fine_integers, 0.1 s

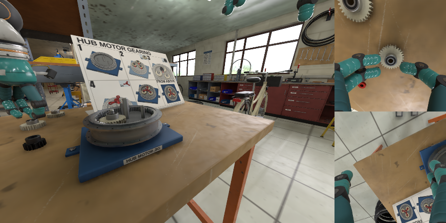R 370 -237 245, 0 0 -100, 0 100 0, 126, tips 0 -75 146, 12 74 147, -12 74 147. L 550 281 29, 3 4 -100, -50 -86 -5, 28, tips 0 23 130, 12 -22 131, -12 -22 131. Base. Camera 190 -20 131, 94 -21 -28, -22 -98 0
37020,-23708,24525,27,31413,18,12610,0,-7489,14559,1151,7363,14674,-1152,7363,14674,54988,28144,2863,-29864,8054,-220,2845,0,2343,12970,1152,-2206,13073,-1151,-2220,13065,0,0,0

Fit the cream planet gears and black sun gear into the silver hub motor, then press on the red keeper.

37016,-23709,24520,27,31415,18,12610,0,-7487,14560,1152,7361,14675,-1151,7360,14675,54988,28144,2764,-29864,8053,-220,2832,0,2394,12955,1152,-2195,13081,-1151,-2194,13026,-18,3,2
